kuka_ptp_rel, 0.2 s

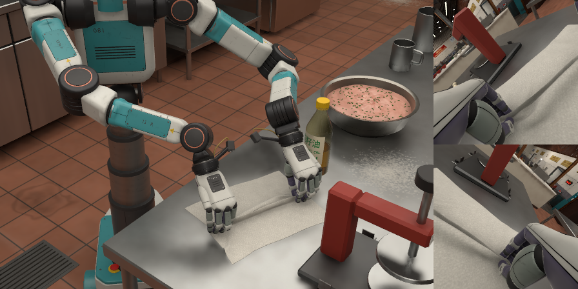R joints 74 -16 -93 50 43 -56 58, 577 256 13, 0 0 -100, 93 37 1, 0, tips 16 44 118, 21 59 122, 4 60 121, -12 58 119, -28 60 108. L joints 2 57 -3 105 32 -64 41, 489 459 12, 5 2 -100, -93 -38 -6, 2, tips 16 -42 118, 20 -57 121, 4 -61 121, -12 -60 120, -28 -61 107. Torso joints 425. Camera 1591 122 914, -83 10 -55, 11 99 1

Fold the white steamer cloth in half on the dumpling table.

R: GRIP(0.1)
L: PTP_REL {A1 0.43, A2 -0.08, A3 -0.22, A4 -0.35, A5 0.07, A6 0.01, A7 -0.21}
L: GRIP(0.0)
L: SET_thumb({thumb_x 0.5, thumb_y -3.6, thumb_z -1.7})
L: SET_index({index_x 0.0, index_y 3.1, index_z -0.4})
L: SET_middle({middle_x 0.0, middle_y 1.1, middle_z 0.0})
L: SET_ring({ring_x 0.0, ring_y 2.1, ring_z 0.0})
L: SET_little({little_x -0.1, little_y 1.1, little_z 0.0})
